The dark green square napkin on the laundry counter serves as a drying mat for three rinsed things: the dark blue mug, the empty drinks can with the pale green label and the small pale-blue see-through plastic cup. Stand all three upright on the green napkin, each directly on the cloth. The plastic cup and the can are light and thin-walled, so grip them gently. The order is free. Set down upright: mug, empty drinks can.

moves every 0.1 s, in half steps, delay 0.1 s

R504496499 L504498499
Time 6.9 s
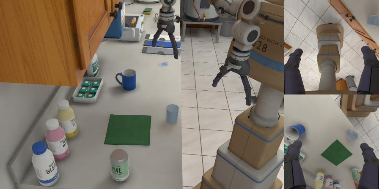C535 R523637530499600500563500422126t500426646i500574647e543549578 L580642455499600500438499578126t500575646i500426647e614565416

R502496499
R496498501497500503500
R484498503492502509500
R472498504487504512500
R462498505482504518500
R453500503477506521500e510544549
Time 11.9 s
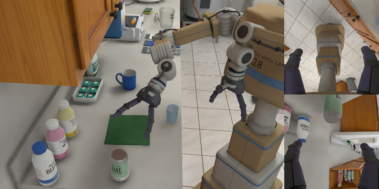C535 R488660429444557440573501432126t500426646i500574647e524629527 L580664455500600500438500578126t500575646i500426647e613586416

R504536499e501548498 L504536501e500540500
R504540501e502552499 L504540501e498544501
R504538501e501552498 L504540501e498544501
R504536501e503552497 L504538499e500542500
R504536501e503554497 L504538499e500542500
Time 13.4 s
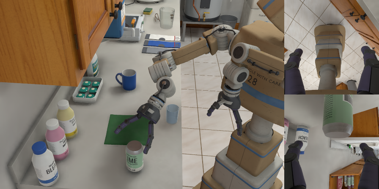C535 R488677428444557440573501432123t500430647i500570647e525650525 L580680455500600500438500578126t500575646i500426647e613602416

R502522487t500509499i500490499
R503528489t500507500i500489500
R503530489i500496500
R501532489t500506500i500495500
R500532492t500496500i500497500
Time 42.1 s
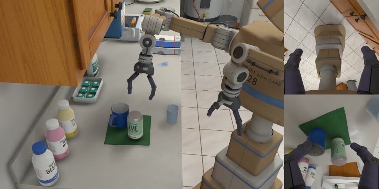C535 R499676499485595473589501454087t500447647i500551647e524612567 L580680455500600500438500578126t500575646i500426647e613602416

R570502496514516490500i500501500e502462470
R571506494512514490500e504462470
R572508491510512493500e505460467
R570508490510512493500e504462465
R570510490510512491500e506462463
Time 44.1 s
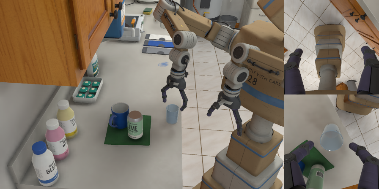C535 R533689495495600495575501434078t500452647i500547647e525599547 L580680455500600500438500578126t500575646i500426647e613602416

R506530500500500500500t500502500i500495500
R506524500t500500499i500502500
R504518499
R504510499
hold
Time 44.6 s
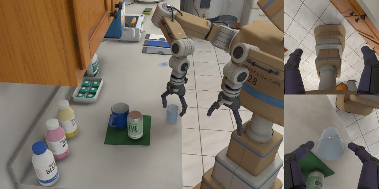C535 R533697495495600495575500434077t500452646i500546647e523603545 L580680455500600500438500578126t500575646i500426647e613602416

R504496501
hold
hold
hold
R502498499t500505501i500495500
R499498498
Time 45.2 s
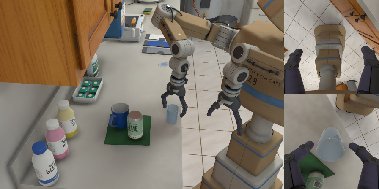C535 R534697495495600495575500434077t500453646i500546647e523603545 L580680455500600500438500578126t500575646i500426647e613602416

Rt500505500
Rt500504500i500495500
Rt500504500i500495500
Rt500504500i500495500
Rt500505500i500495500
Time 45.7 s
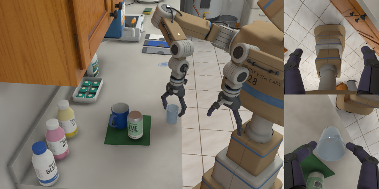C535 R533697495495600495575500434062t500460646i500539647e523603545 L580680455500600500438500578126t500575646i500426647e613602416

Rt500505500i500495500
Rt500505500i500495500
Rt500505500i500495500
Rt500503499i500495499
hold
Ri500494499
Ri500495499
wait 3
R502486499
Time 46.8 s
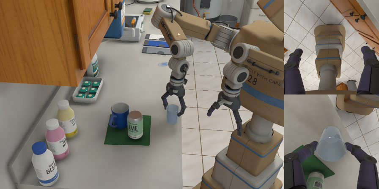C535 R533697495495600495575500434055t500464646i500535646e523603545 L580680455500600500438500578126t500575646i500426647e613602416

R500474500
R498470501
R496470499
R489474497500502500500e507484504
R480478495502504499500
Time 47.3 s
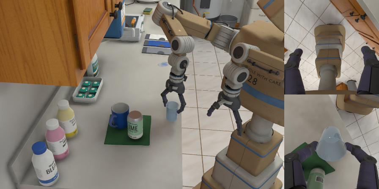C535 R532692495495600495575500434055t500464646i500535646e524600546 L580680455500600500438500578126t500575646i500426647e613602416

R472480496502506499500
R462482497500506500500
R453484495501508502500
R448488494501508502500
R448492492501506502500
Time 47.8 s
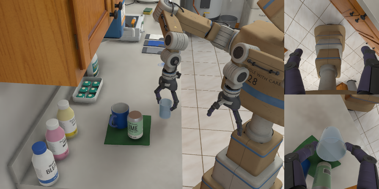C535 R522687494495600496571501430055t500464646i500535646e525598547 L580680455499600500438500578126t500575646i500426647e613602416

R448494492499506502500
R450496494501508502500
R449498496500508500500
R451500496501506502500
R453504495499506502500
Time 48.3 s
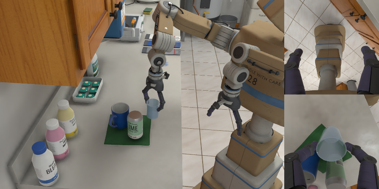C535 R508687493495600496567500426055t500464646i500535646e524600545 L580680455499600500438500578126t500575646i500426647e613602416

R459506495499506502500
R467504495501506502500
R476506497501504502500
R483510499501504502500
R489514499
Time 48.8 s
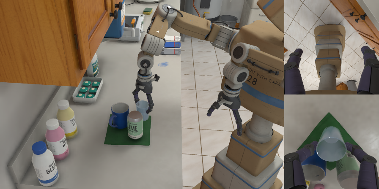C535 R497689492494600496563501422055t500464646i500535646e523603541 L580680455499600500438500578126t500575646i500426647e613602416

R494516500
R498510501
hold
R504498499498500501500
hold
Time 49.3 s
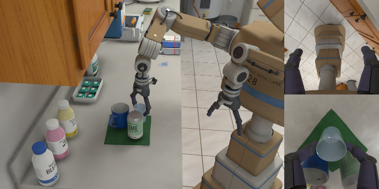C535 R495693492494600497563501422055t500464646i500535646e523604540 L580680455500600500438500578126t500575646i500426647e613602416

R504496501
R504496501
R504500501
R504504499
R504506499
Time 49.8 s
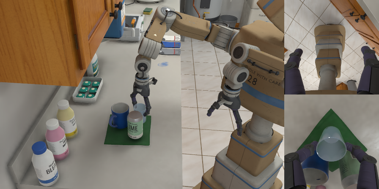C535 R496693492494600496563501422055t500464646i500535646e523604541 L580680455500600500438500578126t500575646i500426647e613602416

R504506499
R504504501
R504502501
hold
R502500499
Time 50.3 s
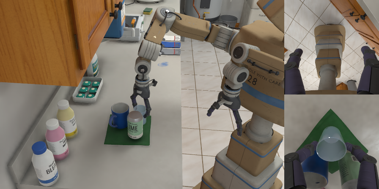C535 R496695492494600496563501422055t500464646i500535646e522606541 L580680455500600500438500578126t500575646i500426647e613602416

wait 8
Rt500502500i500497500
R504496501t500501500i500499500
Rt500498500i500502500
Rt500496500i500504500
Rt500493500i500507500
Rt500485500i500516500
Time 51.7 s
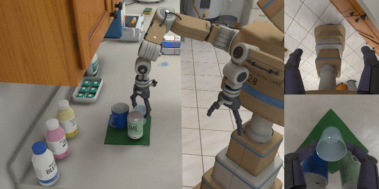C535 R496695492494600496563501422062t500460646i500538647e522606541 L580680455500600500438500578126t500575646i500426647e613602416

Ri500514500
hold
hold
hold
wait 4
R504484501t500493500i500507500
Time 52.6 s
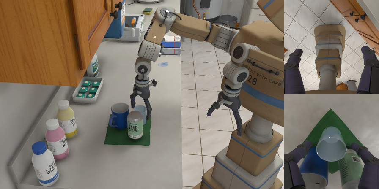C535 R496695492494600496563501422088t500447646i500552647e522606541 L580680455500600500438500578126t500575646i500426647e613602416

R504470501t500481500i500519500
R504460501t500482501i500521500
R505454503
R505448503t500494500
R507444504t500497499
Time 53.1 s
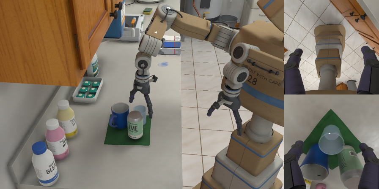C535 R496687492494600496562501422126t500428647i500573647e524601542 L580680455500600500438500578126t500575646i500426647e613602416

R510444505
R513442509
R518444513e517464508
R525446516e522458512
R531450520
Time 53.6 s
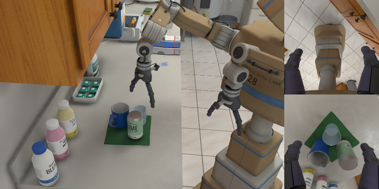C535 R498673494494600496562501422126t500425646i500574647e528592546 L580680455500600500438500578126t500575646i500426647e613602416

R534454523e519470522
R533460526e521468523
R531464526
R530468525
R526476519
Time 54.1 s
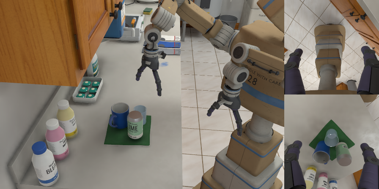C535 R506663501493600495562501422126t500425646i500574647e533586554 L580680455500600500438500578126t500575646i500426647e613602416

R515484510
R507494504
hold
hold
hold
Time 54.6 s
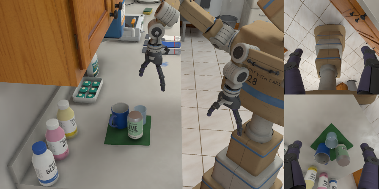C535 R508661503494600496562501422126t500425646i500574647e534585555 L580680455500600500438500578126t500575646i500426647e613602416

hold
hold
R504496499
hold
hold
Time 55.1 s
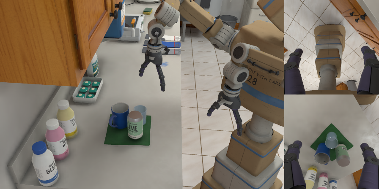C535 R508661503494600496563501422126t500425646i500574647e534585555 L580680455500600500438500578126t500575646i500426647e613602416

hold
hold
hold
hold
hold
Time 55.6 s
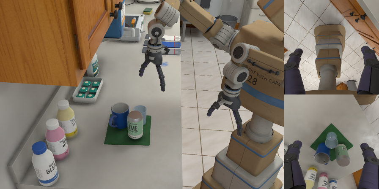C535 R508661503494600496563501422126t500425646i500574647e534585555 L580680455500600500438500578126t500575646i500426647e613602416

done
